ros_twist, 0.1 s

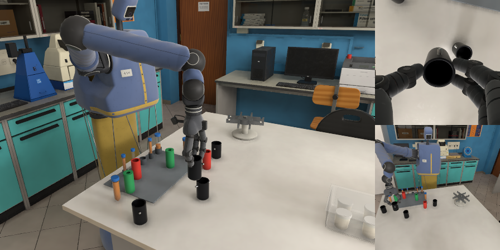R 917 -285 1138, 0 0 -100, -38 93 0, 44, tips 0 -33 176, 15 33 178, -15 34 178. Base. Camera 1591 -975 1666, -66 65 -38, 71 71 -2

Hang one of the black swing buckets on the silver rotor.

twist: {linear: {x: -0.003, y: -0.004, z: 0.001}, angular: {x: 0.00, y: 0.00, z: 0.00}}
gripper: {position: 0.029}
thumb: {thumb_x: 0.000, thumb_y: 0.000, thumb_z: 0.000}
index: {index_x: 0.000, index_y: 0.000, index_z: 0.000}
middle: {middle_x: 0.000, middle_y: 0.000, middle_z: 0.000}
cmd_vel: {linear: {x: -0.069, y: 0.288}, angular: {z: -0.10}}
